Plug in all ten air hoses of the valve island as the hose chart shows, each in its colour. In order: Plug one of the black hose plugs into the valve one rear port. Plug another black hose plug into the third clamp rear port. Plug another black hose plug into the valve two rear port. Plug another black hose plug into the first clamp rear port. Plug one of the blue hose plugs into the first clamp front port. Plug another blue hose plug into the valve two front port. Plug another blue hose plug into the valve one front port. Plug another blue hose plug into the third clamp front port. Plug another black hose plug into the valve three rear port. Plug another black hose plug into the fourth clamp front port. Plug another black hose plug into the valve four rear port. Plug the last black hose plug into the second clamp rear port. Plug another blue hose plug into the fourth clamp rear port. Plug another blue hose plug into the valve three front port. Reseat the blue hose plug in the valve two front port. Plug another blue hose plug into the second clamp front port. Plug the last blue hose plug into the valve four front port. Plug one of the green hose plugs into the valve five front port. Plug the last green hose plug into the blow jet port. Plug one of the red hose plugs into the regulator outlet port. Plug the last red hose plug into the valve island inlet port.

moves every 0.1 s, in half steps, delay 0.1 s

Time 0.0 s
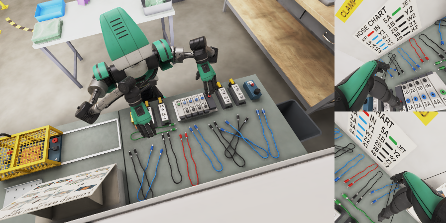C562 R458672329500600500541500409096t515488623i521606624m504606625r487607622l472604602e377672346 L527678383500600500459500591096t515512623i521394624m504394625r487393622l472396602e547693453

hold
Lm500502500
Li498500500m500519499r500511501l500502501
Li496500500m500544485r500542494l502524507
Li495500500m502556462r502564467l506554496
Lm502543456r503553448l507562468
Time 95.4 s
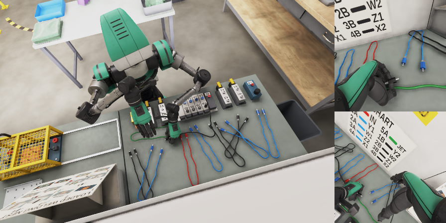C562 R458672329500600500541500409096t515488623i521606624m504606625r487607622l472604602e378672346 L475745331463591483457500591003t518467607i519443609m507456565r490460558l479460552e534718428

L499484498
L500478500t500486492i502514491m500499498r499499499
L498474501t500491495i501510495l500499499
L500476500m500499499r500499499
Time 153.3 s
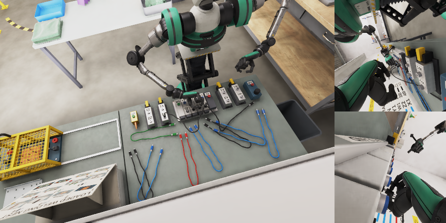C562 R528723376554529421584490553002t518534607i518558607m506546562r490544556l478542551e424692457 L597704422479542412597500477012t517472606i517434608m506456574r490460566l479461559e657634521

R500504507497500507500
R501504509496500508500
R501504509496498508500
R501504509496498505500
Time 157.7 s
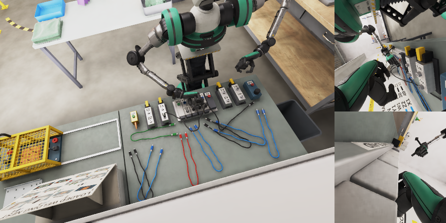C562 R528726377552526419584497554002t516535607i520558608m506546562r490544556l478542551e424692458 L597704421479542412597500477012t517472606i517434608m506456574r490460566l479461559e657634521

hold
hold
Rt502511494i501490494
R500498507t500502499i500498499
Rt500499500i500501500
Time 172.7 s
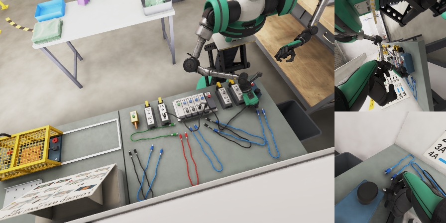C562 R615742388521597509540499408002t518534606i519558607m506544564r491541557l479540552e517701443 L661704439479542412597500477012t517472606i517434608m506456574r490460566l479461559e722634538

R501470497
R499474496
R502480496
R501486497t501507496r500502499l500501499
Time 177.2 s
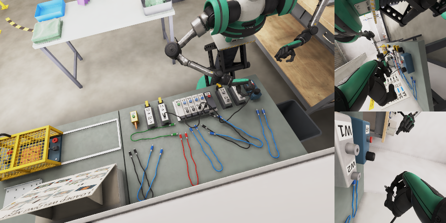C562 R600708385549533419587475543001t519536606i519558609m506545562r490543555l478542550e487682460 L661704439479542412597500477012t517472606i517434608m506456574r490460566l479461559e722634538

R491520540482476523500t499506497
R492524535483476521500t499508496i501490493
R494524523485478520500t499507497i501490494
R496524512487482516500i501491495
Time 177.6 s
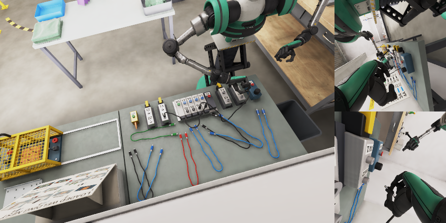C562 R598712393557531424581494559001t519535606i518558608m506545562r490543555l478542550e485677460 L661704439479542412597500477012t517472606i517434608m506456574r490460566l479461559e722634538

R499526503492490510500t499508497i502490494
R500526500t499507497i502491495e508522504
R500518500
R499508503500500500500
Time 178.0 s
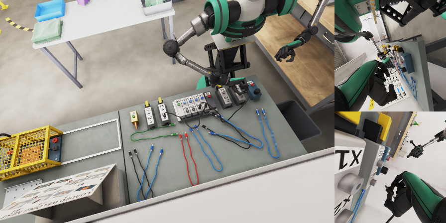C562 R598717393559531426578500562001t518535606i519558609m506545562r490543555l478542550e486680460 L661704439479542412597500477012t517472606i517434608m506456574r490460566l479461559e722634538

Rt500509496i502490493
Rt500507497i502491495
hold
Ri501491495
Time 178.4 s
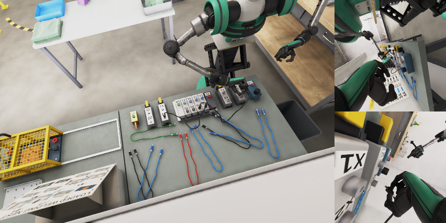C562 R598717393559531426578500562001t518535606i520558608m506545562r490543555l478542550e486680460 L661704439479542412597500477012t517472606i517434608m506456574r490460566l479461559e722634538

hold
hold
hold
hold
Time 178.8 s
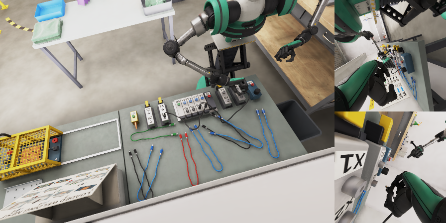C562 R598717393559531426578500562002t518534607i518558608m506545562r490543555l478542550e486680460 L661704439479542412597500477012t517472606i517434608m506456574r490460566l479461559e722634538

hold
hold
hold
hold
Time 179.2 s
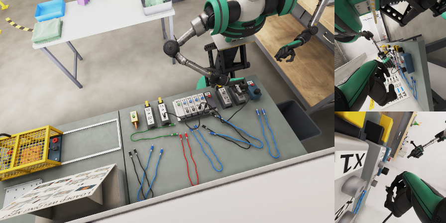C562 R598717393559531426578500562002t518534607i518558608m506545562r490543555l478542550e486680460 L661704439479542412597500477012t517472606i517434608m506456574r490460566l479461559e722634538

hold
hold
hold
hold
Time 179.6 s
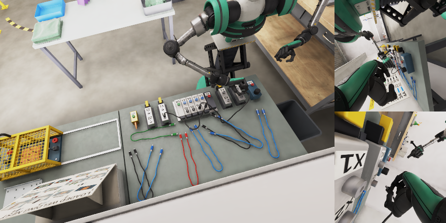C562 R598717393559531426578500562002t518534607i518558608m506545562r490543555l478542550e486680460 L661704439479542412597500477012t517472606i517434608m506456574r490460566l479461559e722634538

hold
hold
hold
hold
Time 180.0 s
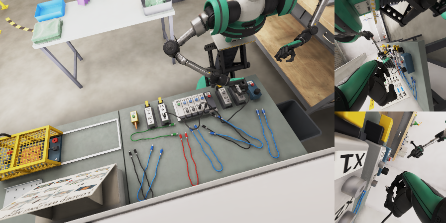C562 R598717393559531426578500562002t518534607i518558608m506545562r490543555l478542550e486680460 L661704439479542412597500477012t517472606i517434608m506456574r490460566l479461559e722634538

hold
hold
hold
hold
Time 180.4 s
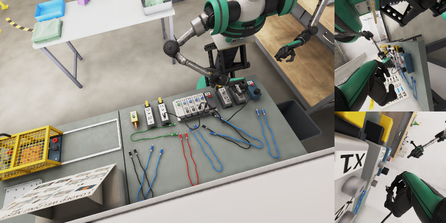C562 R598717393559531426578500562002t518534607i518557608m506545562r490543555l478542550e486680460 L661704439479542412597500477012t517472606i517434608m506456574r490460566l479461559e722634538

hold
hold
hold
hold
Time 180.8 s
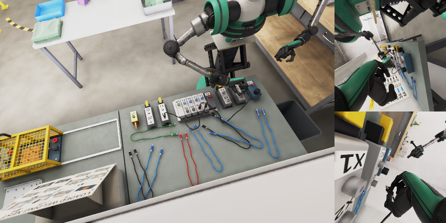C562 R598717393559531426578500562002t518534607i518557608m506545562r490543555l478542550e486680460 L661704439479542412597500477012t517472606i517434608m506456574r490460566l479461559e722634538

hold
hold
hold
hold
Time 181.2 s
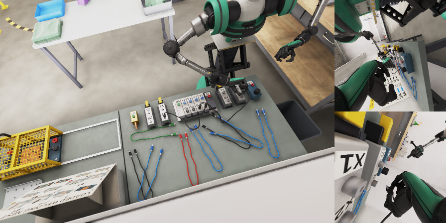C562 R598717393559531426578500562002t518534607i518557608m506545562r490543555l478542550e486680460 L661704439479542412597500477012t517472606i517434608m506456574r490460566l479461559e722634538

hold
hold
hold
hold
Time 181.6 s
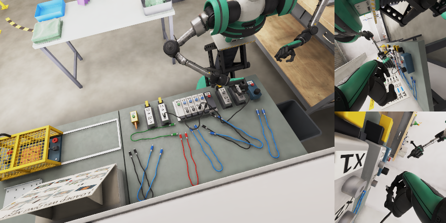C562 R598717393559531426578500562002t518534607i518557608m506545562r490543555l478542550e486680460 L661704439479542412597500477012t517472606i517434608m506456574r490460566l479461559e722634538

hold
hold
hold
hold
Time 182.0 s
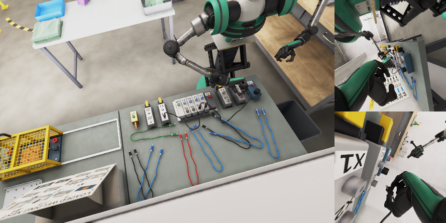C562 R598717393559531426578500562002t518534607i518557608m506545562r490543555l478542550e486680460 L661704439479542412597500477012t517472606i517434608m506456574r490460566l479461559e722634538

hold
hold
hold
hold
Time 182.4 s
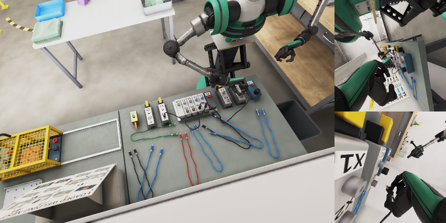C562 R598717393559531426578500562002t518534607i518557608m506545562r490543555l478542550e486680460 L661704439479542412597500477012t517472606i517434608m506456574r490460566l479461559e722634538

Rt499509496
hold
hold
hold
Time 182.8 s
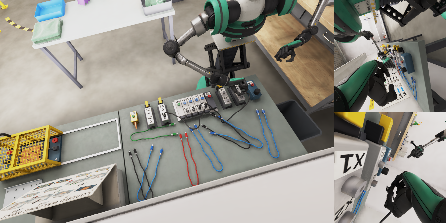C562 R598717393559531426578500562002t518534607i518558608m506545562r490543555l478542550e486680460 L661704439479542412597500477012t517472606i517434608m506456574r490460566l479461559e722634538

hold
hold
hold
hold
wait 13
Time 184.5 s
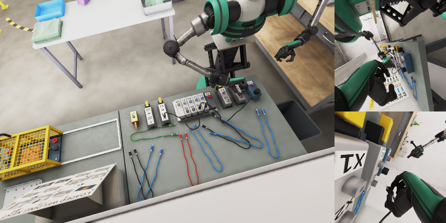C562 R598717393559531426578500562002t518534607i518558608m506545562r490543555l478542550e486680460 L661704439479542412597500477012t517472606i517434608m506456574r490460566l479461559e722634538

hold
hold
hold
hold
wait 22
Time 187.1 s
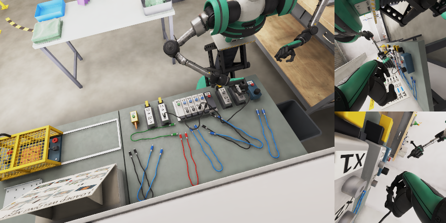C562 R598717393559531426578500562002t518534607i518558608m506545562r490543555l478542550e486680460 L661704439479542412597500477012t517472606i517434608m506456574r490460566l479461559e722634538

hold
hold
hold
hold
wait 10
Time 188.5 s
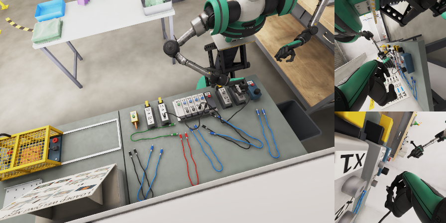C562 R598717393559531426578500562002t517534607i518558608m506545562r490543555l478542550e486680460 L661704439479542412597500477012t517472606i517434608m506456574r490460566l479461559e722634538

hold
hold
hold
hold
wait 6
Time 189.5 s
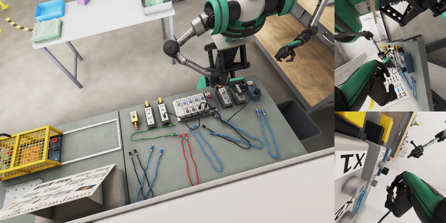C562 R598717393559531426578500562002t517534607i518558608m506545562r490543555l478542550e486680460 L661704439479542412597500477012t517472606i517434608m506456574r490460566l479461559e722634538

hold
hold
hold
hold
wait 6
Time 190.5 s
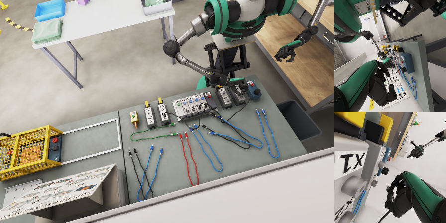C562 R598717393559531426578500562002t517534607i518558608m506545562r490543555l478542550e486680460 L661704439479542412597500477012t517472606i517434608m506456574r490460566l479461559e722634538

hold
hold
hold
hold
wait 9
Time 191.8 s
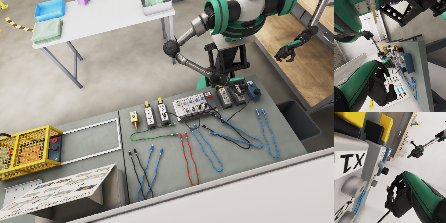C562 R598717393559531426578500562002t517534607i518558608m506545562r490543555l478542550e486680460 L661704439479542412597500477012t517472606i517434608m506456574r490460566l479461559e722634538

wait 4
Rt501509496i501492496
hold
hold
hold
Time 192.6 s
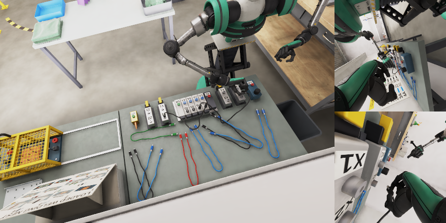C562 R598717393559531426578500562002t518534607i518558608m506545562r490543555l478542550e486680460 L661704439479542412597500477012t517472606i517434608m506456574r490460566l479461559e722634538

hold
hold
hold
hold
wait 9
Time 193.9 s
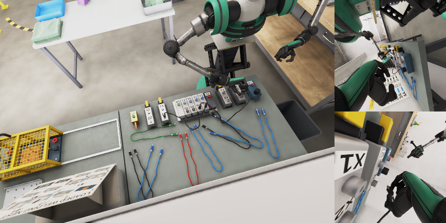C562 R598717393559531426578500562002t518534607i518558608m506545562r490543555l478542550e486680460 L661704439479542412597500477012t517472606i517434608m506456574r490460566l479461559e722634538

hold
hold
hold
hold
hold
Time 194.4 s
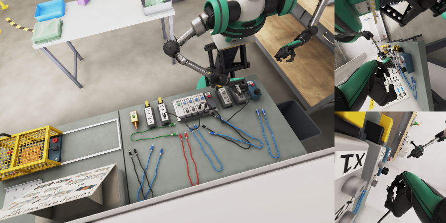C562 R598717393559531426578500562002t518534607i518558608m506545562r490543555l478542550e486680460 L661704439479542412597500477012t517472606i517434608m506456574r490460566l479461559e722634538

hold
hold
hold
hold
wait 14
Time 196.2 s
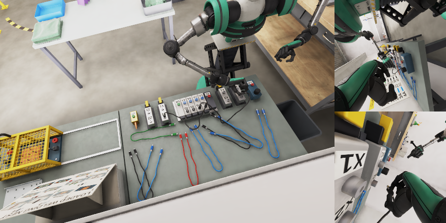C562 R598717393559531426578500562002t518534607i518558608m506545562r490543555l478542550e486680460 L661704439479542412597500477012t517472606i517434608m506456574r490460566l479461559e722634538

hold
R504500495498500501500
R509502489
R515504483498500504500
R516508481496500505500
R516512481495500506500t501510495i502491495
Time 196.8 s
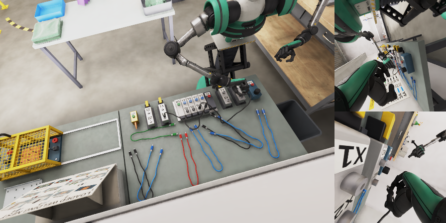C562 R600718391559531425578502562002t518534607i518558608m506545562r490543555l478542550e488682457 L661704439479542412597500477012t517472606i517434608m506456574r490460566l479461559e722634538

R516516484495500506500
R514520485495500506500
R512522489496500505500t501511495i502490495
R507522493
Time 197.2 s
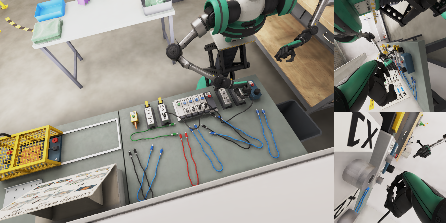C562 R604721387557530424578508562002t518534607i519558608m506545562r490543555l478542550e491684454 L661704439479542412597500477012t517472606i517434608m506456574r490460566l479461559e722634538

R503520498
R502516499i501490494
R500512500
hold
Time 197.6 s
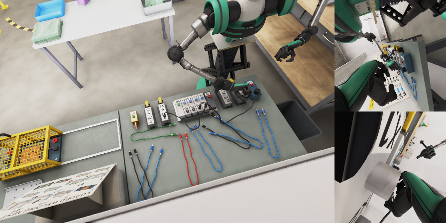C562 R604725387557530424578509562002t518534607i518558608m506545562r490543555l478542550e492686454 L661704439479542412597500477012t517472606i517434608m506456574r490460566l479461559e722634538

hold
hold
hold
Rt500508496i502492496
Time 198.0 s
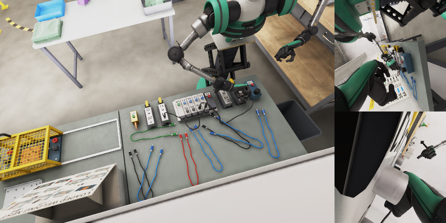C562 R604726387557531424578508562002t518534607i518558608m506545562r490543555l478542550e492687454 L661704439479542412597500477012t517472606i517434608m506456574r490460566l479461559e722634538

hold
hold
Ri501492495
hold
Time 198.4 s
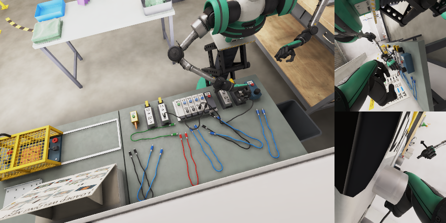C562 R604726387557531424578508562002t518534607i519558609m506545562r490543555l478542550e492687454 L661704439479542412597500477012t517472606i517434608m506456574r490460566l479461559e722634538

hold
hold
hold
hold
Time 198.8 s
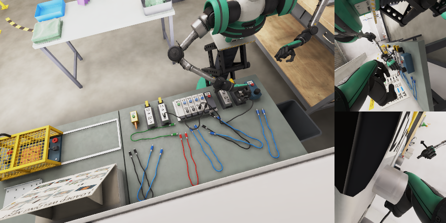C562 R604726387557531424578508562002t518534607i518558608m506545562r490543555l478542550e492687454 L661704439479542412597500477012t517472606i517434608m506456574r490460566l479461559e722634538

hold
hold
hold
hold
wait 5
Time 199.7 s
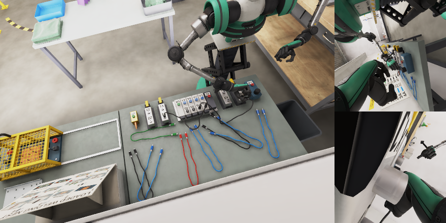C562 R604726387557531424578508562002t518534607i518558608m506545562r490543555l478542550e492687454 L661704439479542412597500477012t517472606i517434608m506456574r490460566l479461559e722634538

hold
hold
hold
hold
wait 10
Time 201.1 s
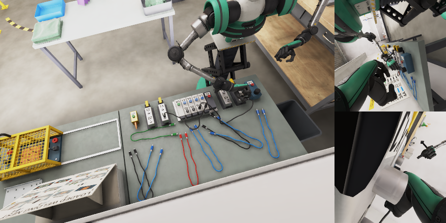C562 R604726387557531424578508562002t518534607i518558608m506545562r490543555l478542550e492687454 L661704439479542412597500477012t517472606i517434608m506456574r490460566l479461559e722634538

hold
hold
hold
hold
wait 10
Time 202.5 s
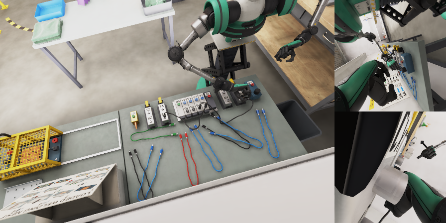C562 R604726387557531424578508562002t518534607i518558608m506545562r490543555l478542550e492687454 L661704439479542412597500477012t517472606i517434608m506456574r490460566l479461559e722634538

R498500501
R497498502
R496496505
R496494505
R497494507
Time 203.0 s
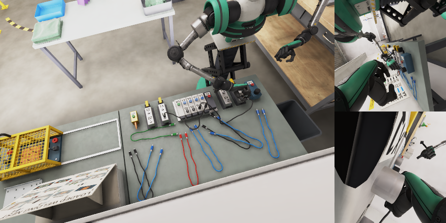C562 R604725387557531424578508562002t518534607i518558608m506545562r490543555l478542550e492686455 L661704439479542412597500477012t517472606i517434608m506456574r490460566l479461559e722634538

R496494508
R494494509t500509495i502491495
R494494509t500511494i502489494
R495496511t501513493i503488492
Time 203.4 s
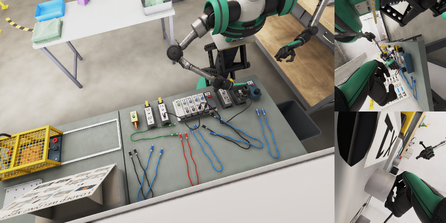C562 R603724388557530424578509562002t518534606i518558609m506545562r490543555l478542550e491685455 L662704439479542412597500477012t517472606i517434608m506456574r490460566l479461559e722634538

R494496512t501514492i503486491
R494496512t502513493
R494496509t502508497i497491495m500501500
R495498506t502507498i499492496
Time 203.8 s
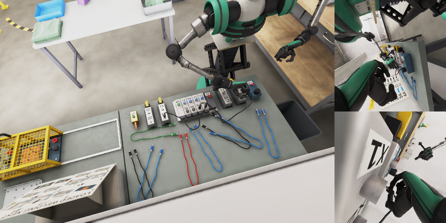C562 R602724390557531424578509562001t517535606i519558608m506545562r490543555l478542550e489683456 L661704439479542412597500477012t517472606i517434608m506456574r490460566l479461559e722634538

R496500505t502507497
R498498504
hold
hold
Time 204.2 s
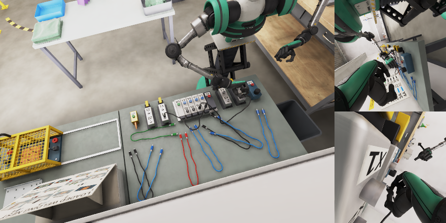C562 R601723391557531424578508562002t518534606i518558608m506546562r490543555l478542550e488683457 L661704439479542412597500477012t517472606i517434608m506456574r490460566l479461559e722634538

hold
hold
hold
hold
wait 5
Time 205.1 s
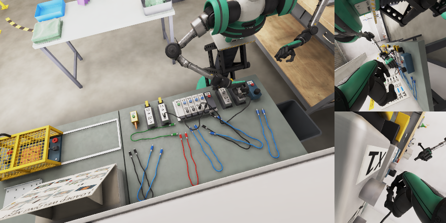C562 R601723391557531424578508562002t519534606i518558608m506546562r490543555l478542550e488683457 L661704439479542412597500477012t517472606i517434608m506456574r490460566l479461559e722634538

hold
hold
hold
hold
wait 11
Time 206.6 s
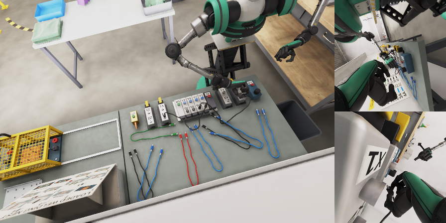C562 R601723391557531424578508562002t519534606i518558608m506546562r490543555l478542550e488683457 L661704439479542412597500477012t517472606i517434608m506456574r490460566l479461559e722634538

hold
Rt499508497i502491495
hold
hold
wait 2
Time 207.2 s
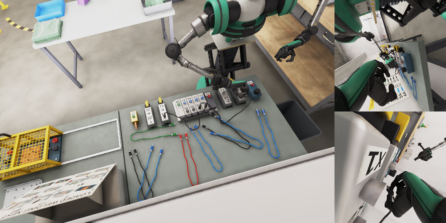C562 R601723391557531424578508562002t517534607i519558608m506546562r490543555l478542550e488683457 L661704439479542412597500477012t517472606i517434608m506456574r490460566l479461559e722634538

hold
hold
hold
hold
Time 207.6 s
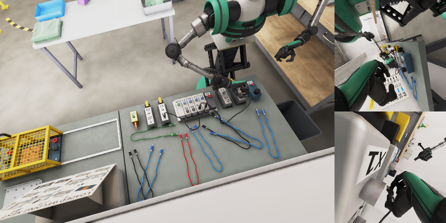C562 R601723391557531424578508562002t517534607i519558608m506546562r490543555l478542550e488683457 L661704439479542412597500477012t517472606i517434608m506456574r490460566l479461559e722634538

hold
hold
hold
hold
